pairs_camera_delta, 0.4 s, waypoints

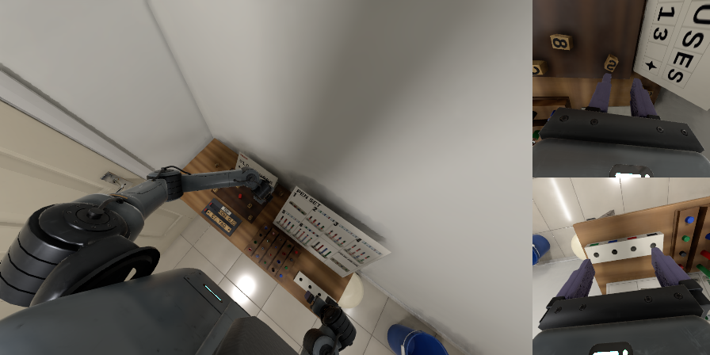R 207 499 699, 0 36 93, -80 -56 22, 94. L 0 100 931, 10 25 96, 66 -75 12, 34. Base. Head 37 69. Camera 970, 0 -36 -93

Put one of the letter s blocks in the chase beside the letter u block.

R: position x=+0 y=+0 z=+0 | L: position x=+78 y=-18 z=+14 rotation rx=+2.1 ry=+2.2 rz=+0.3 | base forward=+0 left=+0 turn_left=+0.0 | head pan=-0.1 tilt=+0.0
